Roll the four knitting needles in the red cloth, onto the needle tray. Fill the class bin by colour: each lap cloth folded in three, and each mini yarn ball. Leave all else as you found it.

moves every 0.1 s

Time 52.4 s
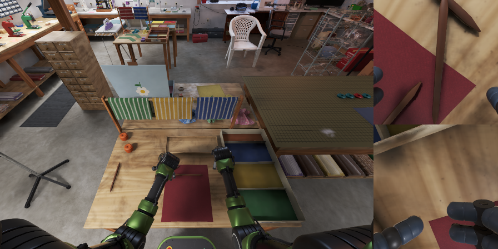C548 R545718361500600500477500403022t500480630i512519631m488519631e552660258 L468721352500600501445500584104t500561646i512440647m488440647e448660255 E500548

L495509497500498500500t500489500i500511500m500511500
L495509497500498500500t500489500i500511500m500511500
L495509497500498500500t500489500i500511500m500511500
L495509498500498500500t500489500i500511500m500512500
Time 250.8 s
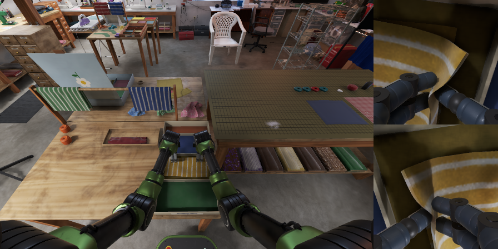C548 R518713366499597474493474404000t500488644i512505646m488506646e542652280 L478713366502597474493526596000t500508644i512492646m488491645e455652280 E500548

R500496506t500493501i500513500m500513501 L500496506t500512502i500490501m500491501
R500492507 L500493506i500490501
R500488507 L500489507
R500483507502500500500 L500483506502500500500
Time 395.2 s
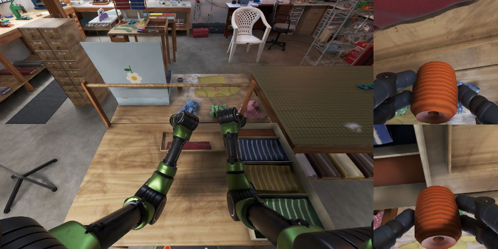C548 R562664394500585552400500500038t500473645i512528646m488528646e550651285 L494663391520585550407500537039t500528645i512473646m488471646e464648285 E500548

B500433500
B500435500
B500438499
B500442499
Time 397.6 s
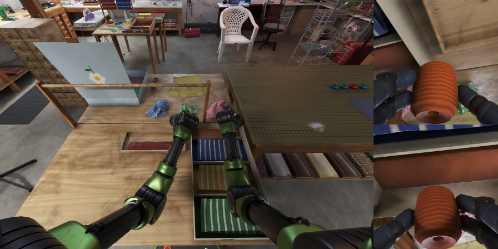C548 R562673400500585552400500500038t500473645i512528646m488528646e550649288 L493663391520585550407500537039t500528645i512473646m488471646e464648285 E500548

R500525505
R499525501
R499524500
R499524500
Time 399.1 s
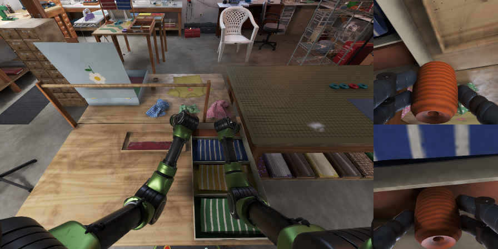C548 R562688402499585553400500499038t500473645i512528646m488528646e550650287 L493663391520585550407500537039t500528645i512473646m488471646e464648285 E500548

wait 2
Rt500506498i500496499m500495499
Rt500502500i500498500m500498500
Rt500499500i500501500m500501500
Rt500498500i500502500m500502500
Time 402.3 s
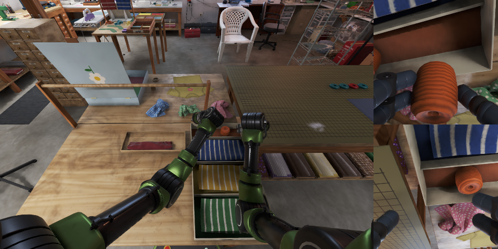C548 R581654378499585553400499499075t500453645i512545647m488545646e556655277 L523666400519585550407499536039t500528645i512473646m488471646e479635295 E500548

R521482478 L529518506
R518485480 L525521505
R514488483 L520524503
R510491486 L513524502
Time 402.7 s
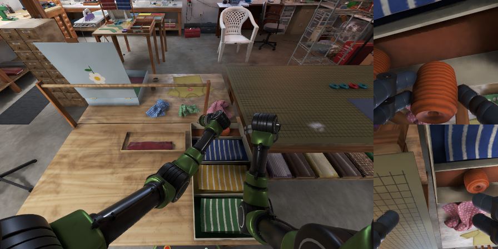C548 R588649372499585553400499499075t500453645i512545647m488545646e558655275 L531674402519585550407499536039t500528645i512473646m488471646e485630298 E500548

R506493489 L507525501
R503495491 L503525501
R501496493 L500525500
R499497494 L499524500
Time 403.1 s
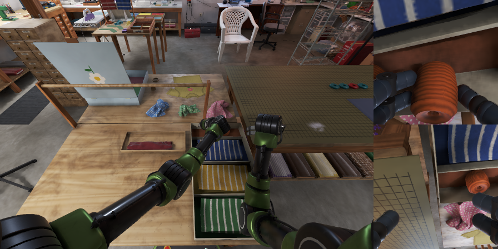C548 R589648369499585553400500499075t500453645i512545647m488545646e559656274 L533683402519585550407499536039t500528645i512473646m488471646e486627299 E500548

L499520499
R499498496 L499515499
L499509498
hold
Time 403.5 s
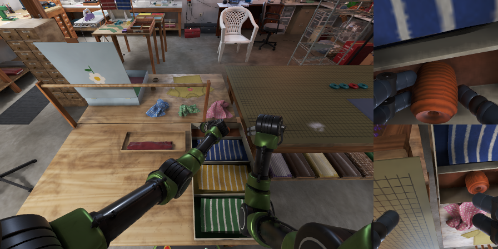C548 R589648368499585553400500499075t500453645i512545647m488545646e559656273 L533688402519585550407500536039t500528645i512473646m488471646e487626300 E500548

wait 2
Lt500497500i500503500m500504500
Lt500499500i500500501m500500501
Lt500501500i500498500m500498500
Lt500503500i500497500m500497500
Lt500504499i500496499m500496499
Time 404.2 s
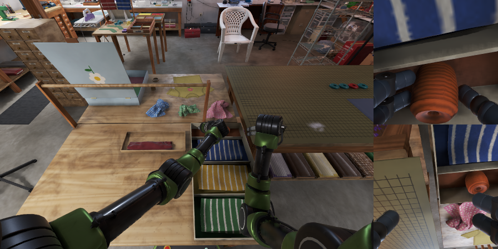C548 R589648368499585553400500499075t500453645i512545647m488545646e559656273 L533688402519585550407500536043t500530645i512471646m488469646e487626300 E500548

Lt500509500i500492500m500492500
Lt500511500i500489500m500490500
hold
Li500494500
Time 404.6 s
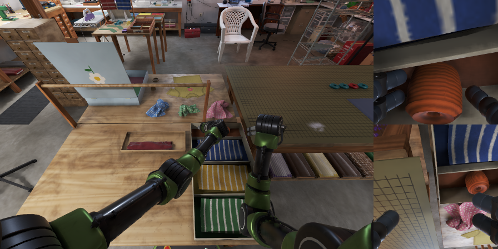C548 R589648368499585553400500499075t500453645i512545647m488545646e559656273 L533688402519585550407500536063t500540645i512461646m488460646e487626300 E500548

hold
Lt500502500
Lt500501501
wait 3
L498494497
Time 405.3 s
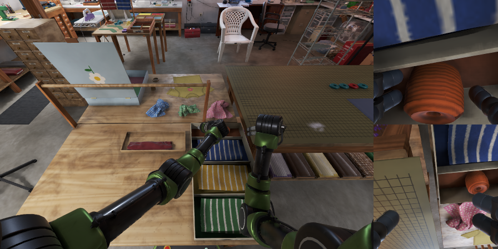C548 R589648368499585553400500499075t500453645i512545647m488545646e559656273 L533688402519585550407500536067t500543646i512459646m488458646e487626300 E500548

L497488495
L496479491
L494473487
L493469484
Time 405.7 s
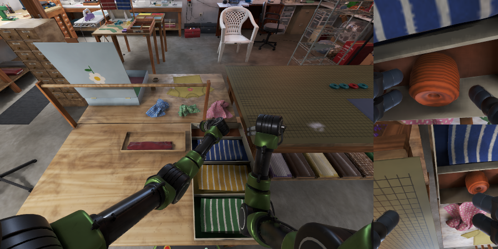C548 R589648368499585553400500499075t500453645i512545647m488545646e559656273 L532682400519585550407500536067t500543646i512459646m488458646e485630297 E500548

L491468482
L485469479500501500500
L477470475499502500500
L466474470499504501500
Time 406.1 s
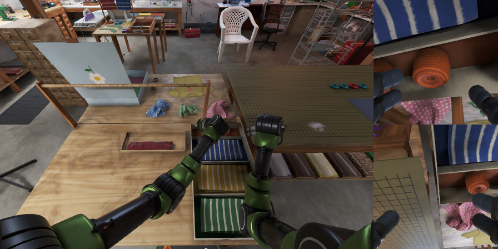C548 R589648368499585553400499499075t500453645i512545647m488545646e559656273 L526671392520585549407500538067t500543646i512459646m488458646e481637291 E500548

L458478466498505501500
L452481463498506501500
L450481463498506501500
L449482462498506502500
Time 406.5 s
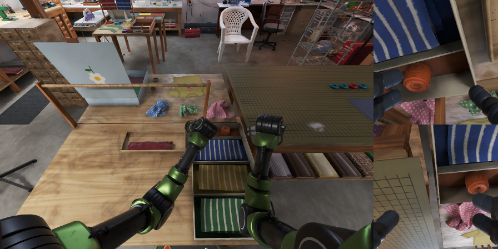C548 R589648368499585553400500499075t500453645i512545647m488545646e559656273 L511665381522586546410500544067t500543646i512459646m488458646e471648282 E500548

L449482462497506502500
L449483462497506502500
L449483462497506502500
L449483463498506502500
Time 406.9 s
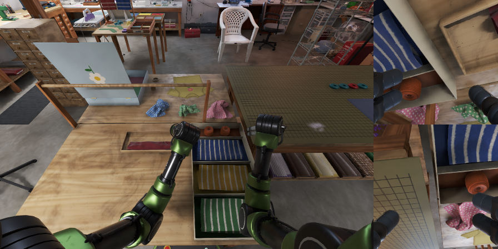C548 R589648368499585553400500499075t500453645i512545647m488545646e559656273 L495659368524588542414499550067t500543646i512459646m488458646e461654273 E500548

L449483463498505502500
L449483464498505502500
L449483463497506502500
L449482463497506501500
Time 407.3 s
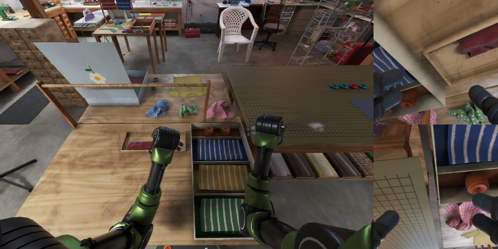C548 R589648368499585553400500499075t500453645i512545647m488545646e559656274 L478653356525589538417499556067t500543646i512459646m488458646e453658264 E500548

L449482463497506501500
L450482463498506502500
L451482464498506502500
L458485468498505502500
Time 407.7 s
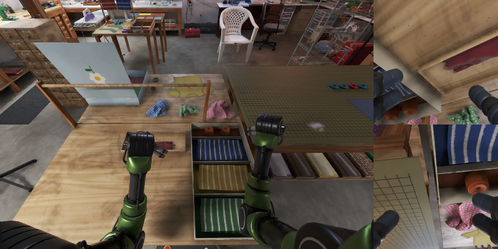C548 R589648368499585553400500499075t500453645i512545647m488545646e560656274 L461647344526590534421499562067t500543646i512459646m488458646e447660257 E500548

L467488475
L481493484499502501500
L491496492
hold
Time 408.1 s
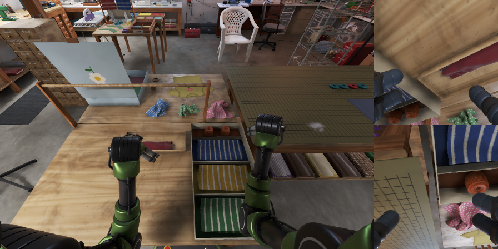C548 R589648368499585553400500499075t500453645i512545647m488545646e560656274 L455645338526591532423499564067t500543646i512459646m488458646e445661254 E500548

hold
hold
hold
hold
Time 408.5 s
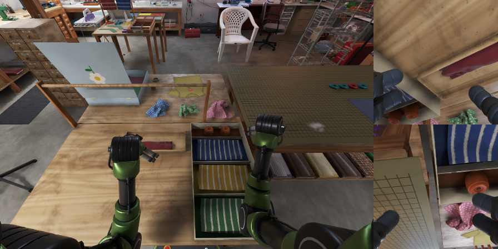C548 R589648368499585553400500499075t500453645i512545647m488545646e560656274 L455645338526591532423499564067t500543646i512459646m488458646e445661255 E500548

hold
hold
hold
hold
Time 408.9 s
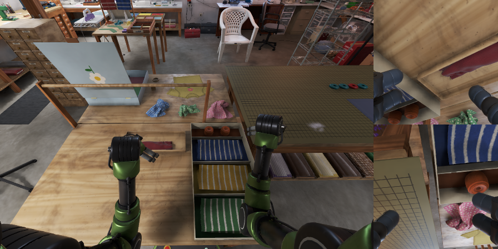C548 R589648368499585553400500499075t500453645i512545647m488545646e560656274 L455645338526591532423499564067t500543646i512459646m488458646e445660255 E500548

done
